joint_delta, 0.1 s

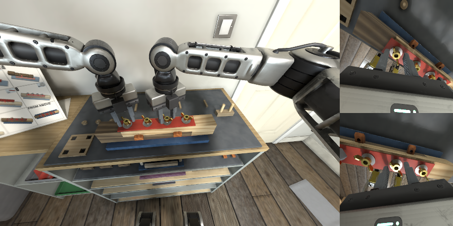R joints 92 13 -87 96 93 -94 -128, 397 10 123, 0 -1 -100, 52 -86 0, 38. L joints 120 41 -119 116 107 -73 97, 384 154 122, 0 0 -100, 50 -87 0, 36. Torso joints 406. Base. Head 0 45. Camera 121 0 421, 71 0 -71, 0 -100 0

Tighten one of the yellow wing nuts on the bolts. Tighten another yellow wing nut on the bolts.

R500500500498500500498465 L500500500500500500500465 B500500500
